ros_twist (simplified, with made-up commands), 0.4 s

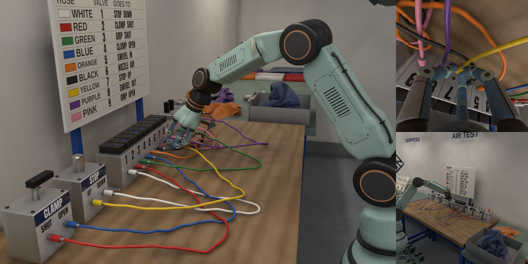R 591 -198 49, 47 1 -88, -2 100 0, 5, tips 0 -18 145, 4 5 145, -6 4 145. Base. Camera 173 887 461, 28 -91 -30, -96 -29 -1

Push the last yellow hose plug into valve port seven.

twist: {linear: {x: 0.015, y: 0.010, z: 0.006}, angular: {x: -0.01, y: -0.04, z: 0.07}}
gripper: {position: 0.014}
thumb: {thumb_x: 0.000, thumb_y: 0.000, thumb_z: 0.000}
index: {index_x: 0.000, index_y: 0.000, index_z: 0.000}
middle: {middle_x: 0.000, middle_y: 0.000, middle_z: 0.000}
cmd_vel: {linear: {x: 0.000, y: 0.000}, angular: {z: 0.000}}
